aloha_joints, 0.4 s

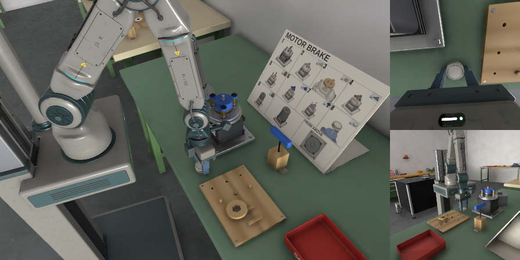R joints 19 36 0 136 1 8 -30, 378 -109 14, 0 1 -100, 17 -99 -1, 43. Torso joints 545. Base. Camera 247 -672 737, 15 70 -70, 95 -29 -8
[0.334, 0.630, 0.002, 2.381, 0.020, 0.137, -0.519, 0.39, 0.545, 0.000, 0.000, 0.000]

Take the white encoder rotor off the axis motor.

[0.334, 0.631, 0.002, 2.380, 0.020, 0.135, -0.519, 0.52, 0.545, 0.000, 0.000, -0.001]
